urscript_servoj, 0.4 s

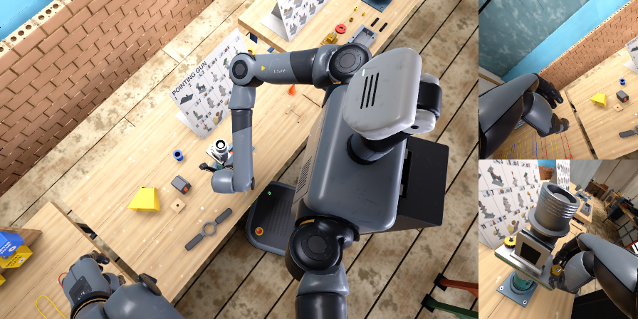R joints 64 18 -107 100 71 -98 -141, 347 -51 183, 17 -6 -98, -35 -94 0, 22, tips 17 29 124, 25 66 124, 6 67 124, -13 40 60. L joints 83 124 -66 127 115 -59 6, 471 369 659, 0 0 -100, -94 34 0, 32, tips 17 -23 124, 26 -71 125, 6 -71 124, -13 -40 66. Torso joints 879. Base. Camera 229 252 1302, 8 -28 -96, -96 -28 0
servoj([1.1173, 0.3126, -1.8665, 1.7486, 1.2398, -1.7107, -2.4576]) # right
rq_move(198) # right
set_thumb([0.017, 0.029, 0.124]) # right
set_index([0.025, 0.066, 0.124]) # right
set_middle([0.006, 0.067, 0.124]) # right
set_ring([-0.013, 0.040, 0.060]) # right
servoj([1.4523, 2.1624, -1.1480, 2.2248, 2.0046, -1.0265, 0.1060]) # left
rq_move(171) # left
set_thumb([0.017, -0.023, 0.124]) # left
set_index([0.026, -0.071, 0.125]) # left
set_middle([0.006, -0.071, 0.124]) # left
set_ring([-0.013, -0.040, 0.066]) # left
set_torso([0.879])
set_base([0.000, 0.000, 0.0000])

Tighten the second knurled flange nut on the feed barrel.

servoj([1.2580, 0.3064, -2.1358, 1.9473, 0.9068, -1.6192, -2.7696]) # right
rq_move(185) # right
set_thumb([0.017, 0.025, 0.123]) # right
set_index([0.025, 0.068, 0.124]) # right
set_middle([0.006, 0.068, 0.124]) # right
set_ring([-0.013, 0.040, 0.065]) # right
servoj([1.4519, 2.1616, -1.1493, 2.2222, 2.0054, -1.0259, 0.1034]) # left
set_index([0.026, -0.072, 0.125]) # left
set_base([0.000, 0.000, 0.0003])
